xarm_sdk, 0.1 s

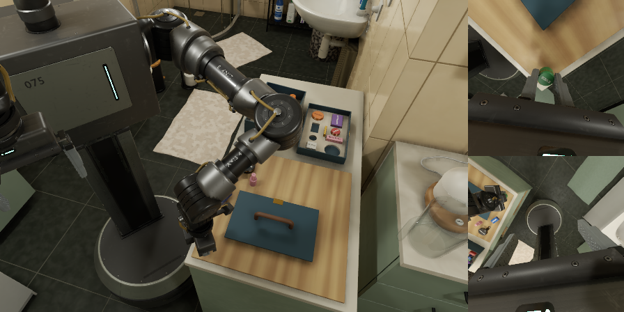R 371 -110 460, 0 0 -100, 0 -100 0, 110. L 436 122 48, 0 1 -100, 98 -21 0, 27. Camera 774 0 868, -54 35 -77, 55 84 0
right.set_servo_cartesian([371.2, -109.7, 459.8, 180.0, 0.0, 0.2])
right.set_gripper_position(850)
left.set_servo_cartesian([436.2, 122.2, 48.2, 179.9, -0.4, 77.6])
left.set_gripper_position(208)

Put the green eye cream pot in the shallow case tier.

right.set_servo_cartesian([371.1, -109.4, 460.1, 179.9, 0.0, 0.2])
left.set_servo_cartesian([435.8, 121.3, 76.0, 180.0, -0.4, 77.7])
left.set_gripper_position(0)
